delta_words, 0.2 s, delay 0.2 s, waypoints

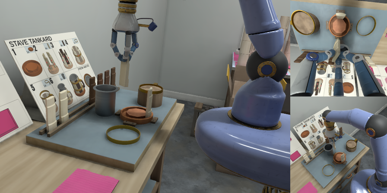R -57 182 894, 0 100 1, -68 0 -73, 4, tips 0 -18 146, 5 3 144, -5 3 144. Base. Camera 1220, 3 33 94, 100 -9 0

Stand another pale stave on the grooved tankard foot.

R right 68 down 70 away 15 tipaway 1 ccw 24 tipright 1 open 3t500517491i480489485m519489486 B500500500
